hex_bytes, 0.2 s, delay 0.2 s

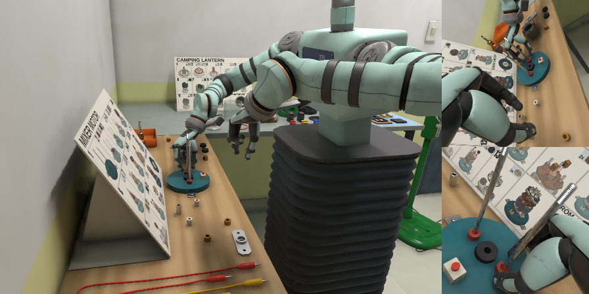R -89 411 887, 15 95 -26, -84 -1 -54, 15, tips 14 19 105, 13 56 106, 6 37 57. L 56 264 654, 0 100 0, 65 0 -76, 11, tips 13 -23 105, 13 -57 106, 5 -36 62. Base. Camera 452, 1 36 93, 100 -4 0

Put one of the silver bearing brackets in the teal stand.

8027FF7F7800800800D9F8008008008008008008007FC80E800800800800800800DD1800800800800800800800800800800800800
